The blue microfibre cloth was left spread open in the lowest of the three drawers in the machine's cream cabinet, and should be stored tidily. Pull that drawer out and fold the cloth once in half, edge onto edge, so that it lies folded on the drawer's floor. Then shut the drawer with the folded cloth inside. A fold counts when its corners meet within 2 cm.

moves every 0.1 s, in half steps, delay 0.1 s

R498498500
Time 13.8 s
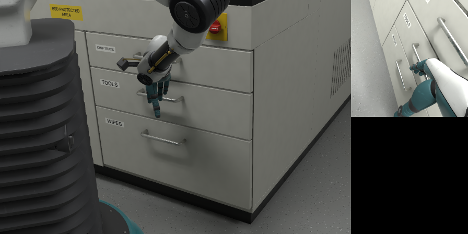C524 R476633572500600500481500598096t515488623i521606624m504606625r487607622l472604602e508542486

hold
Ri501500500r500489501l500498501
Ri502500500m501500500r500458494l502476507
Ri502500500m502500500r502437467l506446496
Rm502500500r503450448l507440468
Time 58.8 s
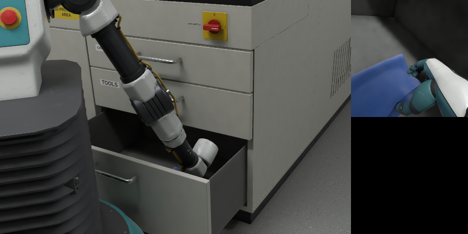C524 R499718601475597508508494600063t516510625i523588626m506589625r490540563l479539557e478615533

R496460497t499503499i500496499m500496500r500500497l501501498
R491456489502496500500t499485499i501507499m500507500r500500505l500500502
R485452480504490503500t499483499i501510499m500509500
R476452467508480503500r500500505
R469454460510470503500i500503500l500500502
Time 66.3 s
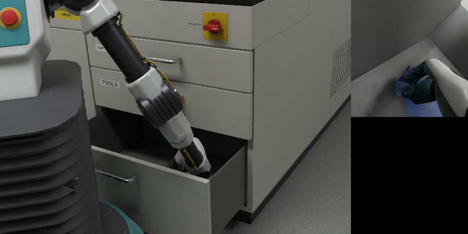C524 R473718569494600499403495525004t515534626i524554626m506553627r490540566l479539560e482611523

R494498499i500494499
Rt500506498i499496499m499497499
Rt501513496i498497498m499494497r500500499l500500499
Rt502520494i497495497m499491496r500500497l500500497
Rt502523492i497492496m499490495l501500497
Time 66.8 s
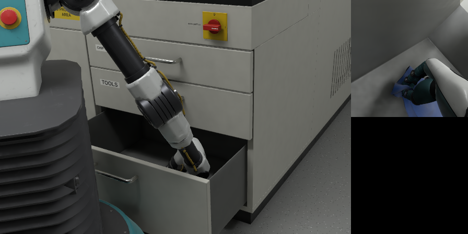C524 R473718569493600498403494525002t514535625i524551625m506552626r490540565l479539559e482612523

Rr500500497
Rr500500497l501501497
Rt499494500
Rt498489501
Rt497485501
Rt497484501
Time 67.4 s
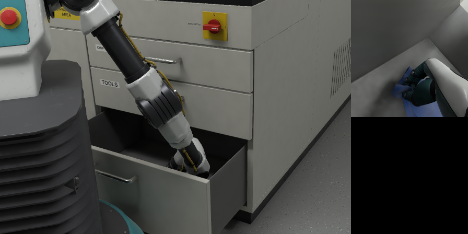C524 R473718569493600498403494525004t513527626i522545623m505546623r490540561l479540555e482612523

Rt497484500
Rt497484499
Rt497485499
hold
Rt499492499
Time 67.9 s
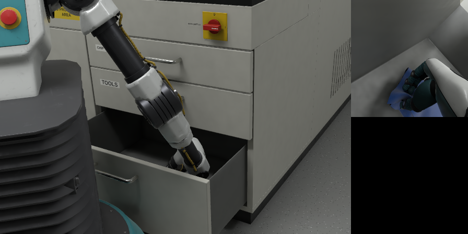C524 R473718570494600498403494525021t508506626i521543622m505542621r490540561l479540554e482612523

Rt499492499
Rt499493499
Rt499493499
Rt500495499
hold
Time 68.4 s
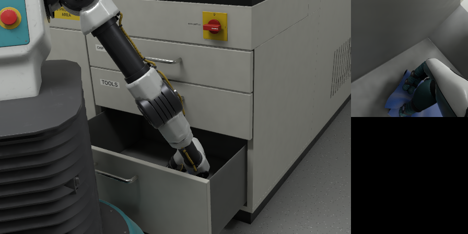C524 R473718569494600498403494525030t507497625i521543622m505542621r490540561l479540554e482612523

hold
R502480500502502500500t506515501i502513504m501514504r500500503l500499502
R504462503502504502500t511528498i504534504m501531504
R511454512502512502500t511529496i503532503r500499503
R517462524504522501500t504510498i500520500m501520501r500500502l500500502
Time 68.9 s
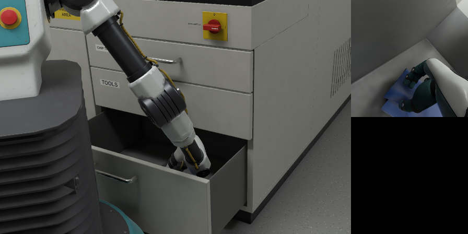C524 R474713570493600499404494528034t516520623i525571626m506568625r491540564l479539556e486609519

R522470529504528501500t499497501m500509500
R522474531504530501500t498493502r499501501l500500502
R521478527504526501500r499501501
R515482522502522500500l500500501
R511488512502512500500r500500501l500500501
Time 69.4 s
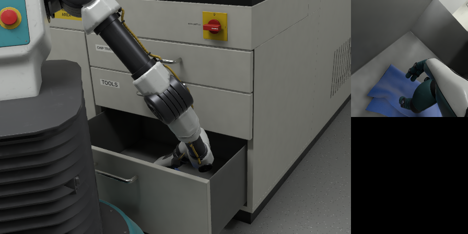C524 R478708577493600503413492548045t515517624i523577625m506577625r490540566l479539559e489606516

hold
R500496500
hold
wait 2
R497502492499494496500
R494510481495488493500
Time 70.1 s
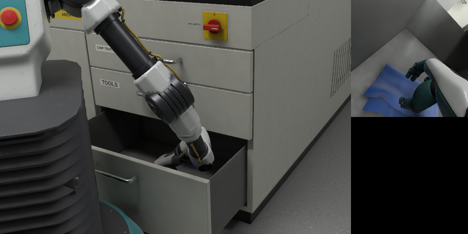C524 R479708578494600503413493549045t515517624i523577625m506577625r490540566l478539559e489605516

R493514475493484491500
R492516473491482489500
R492516473491480489500
R493518475493482491500
R496520481495488493500
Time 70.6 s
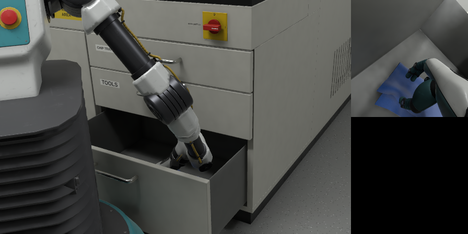C524 R478713571502600497407503536045t515517624i523577625m506577625r490540566l478539559e488607517

R498522488
R497512496498496500500
R498504498500498500500
hold
hold
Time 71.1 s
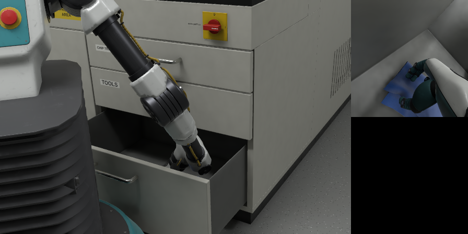C524 R477716570503600496406505533045t515517624i523577625m506577625r490540566l478539559e486608519

hold
R500498500
R500504500
R498508500500500502500
R498510500
R498510498
R498508500
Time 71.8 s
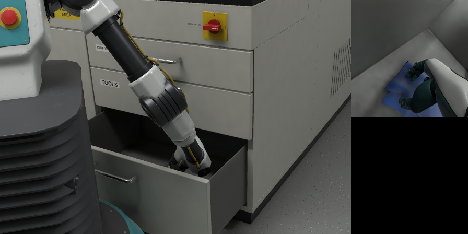C524 R477718570503600496406504533045t515517624i523577625m506577625r490540566l478539559e485610520

R500496500
hold
Rm500502501
hold
hold
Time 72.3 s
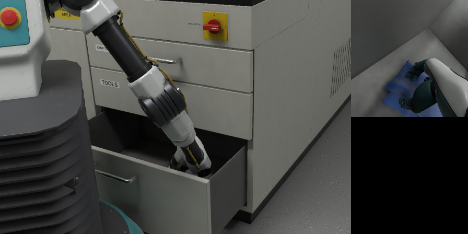C524 R477718570502600496406504533045t515517624i524577625m506577625r490540566l478539559e484610521

Ri501500500
Rt500504500i501497500m500497501
R498496500t500505500i500495500m500496500
R496498499500500498500i500495500m500495500
R494498501t500504500i500495500m500495500
R492498501498500498500t500504500i500495500m500495500
R492498501498500498500i500495500m500495500
R494498501t499504500i500495500m500495500
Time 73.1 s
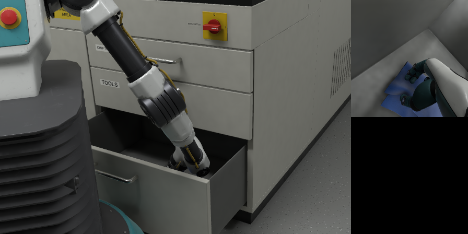C524 R476718570503600495406505533031t516523624i524569625m506569625r490540566l478539559e484610521

R494498503500500498500t499504500i500495500m500495500
R494496501499500496500t500504500i500495500m500495500
R492498501t500504500i500495500m500495500
R492498501499500496500t500505500i500495500m500496500
R492498503499500496500t500505500i500495500m500495500
